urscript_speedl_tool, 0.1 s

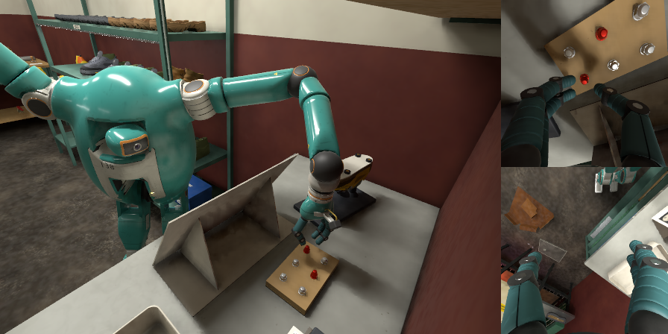R -673 133 438, 0 100 0, 100 0 7, 126, tips 0 -75 146, 12 74 147, -12 74 147. L 186 522 500, 0 100 0, -95 0 -33, 27, tips 0 23 145, 12 -21 147, -12 -21 147. Base. Camera 600, 2 51 86, 100 -4 0

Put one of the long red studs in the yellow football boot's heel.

speedl(in_tool([0.000, 0.000, 0.000, 0.00, 0.00, 0.00]), a=5) # right
rq_move(0) # right
set_thumb([0.000, 0.000, 0.000]) # right
set_index([0.000, 0.000, 0.000]) # right
set_middle([0.000, 0.000, 0.000]) # right
speedl(in_tool([0.003, 0.001, 0.083, 0.00, 0.00, 0.00]), a=5) # left
rq_move(202) # left
set_thumb([0.000, 0.000, 0.000]) # left
set_index([0.000, 0.000, 0.000]) # left
set_middle([0.000, 0.000, 0.000]) # left
set_base([0.000, 0.000, 0.00])
